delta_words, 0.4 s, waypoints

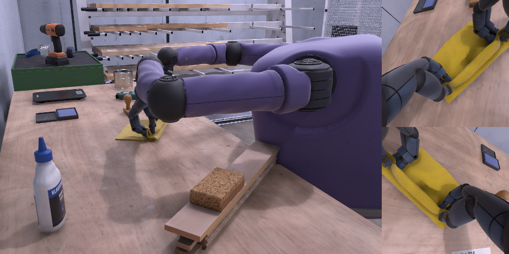R -104 361 1175, 38 92 -9, -93 38 0, 4, tips 17 31 105, 26 51 106, 7 51 106. L -128 360 1021, 39 92 -2, 89 -38 -26, 4, tips 17 -31 105, 26 -51 105, 7 -51 105. Camera 389, 0 32 95, 100 0 0

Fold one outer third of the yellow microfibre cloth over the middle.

R left 2 away 1 cw 1 tipleft 8 open 36t499482501i500516501m500516501 L left 1 up 1 near 1 tipaway 2 ccw 1 tipleft 8 open 38t500519501i500483501m500483501
